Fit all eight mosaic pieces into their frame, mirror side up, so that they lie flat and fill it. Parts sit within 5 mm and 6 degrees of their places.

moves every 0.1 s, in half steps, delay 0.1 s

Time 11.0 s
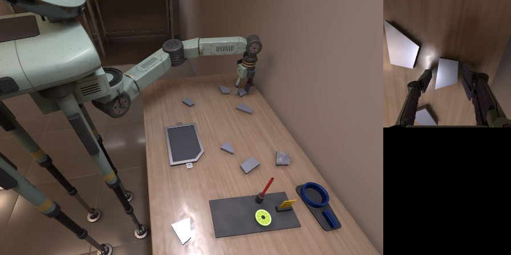C547 R571663472500600500594500533060e481612472

hold
hold
hold
hold
R500498500
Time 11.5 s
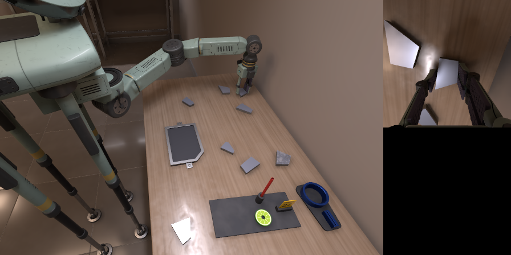C547 R571663472500600500594500533041e481612472

R500496500
R500484500
R500466500
R500450500
R500442500
R500454500
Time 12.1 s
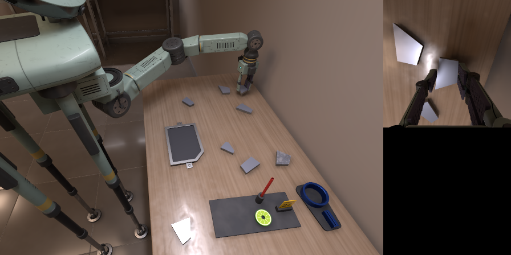C547 R571655472500600500594500533041e482607470

R500478500
hold
R500500500
hold
R488498486500508500500
